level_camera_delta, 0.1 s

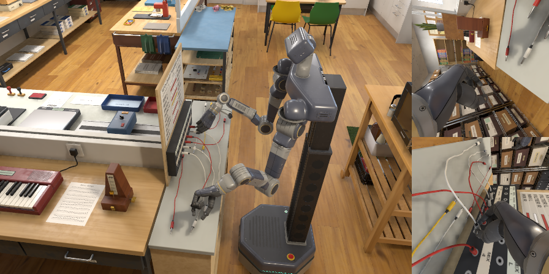R -52 1116 1510, -69 72 8, -11 0 -99, 2, tips 13 35 124, 16 59 125, 7 45 62, -10 43 56, -22 42 51. L -35 1036 837, -33 71 -63, 89 0 -46, 12, tips 15 -27 124, 15 -67 125, 6 -43 74, -10 -40 66, -22 -39 60. Base. Camera 1222, 0 61 79, 100 1 0

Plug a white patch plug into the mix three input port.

R497500499500500500498t500507498i501493498m500500499r500500500l501499500 L500500500500500500501t500500500i500500500m500500500l500500500 B500500500
